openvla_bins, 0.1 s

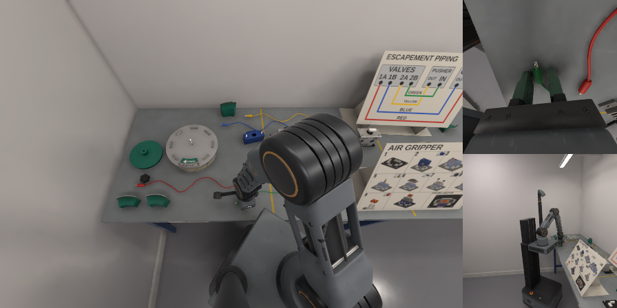R 49 188 725, 0 50 87, -27 -83 48, 28. Base. Head 35 60. Camera 734, 0 -50 -87

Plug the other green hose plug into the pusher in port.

128 128 127 128 128 128 76 128 128 128 128 128
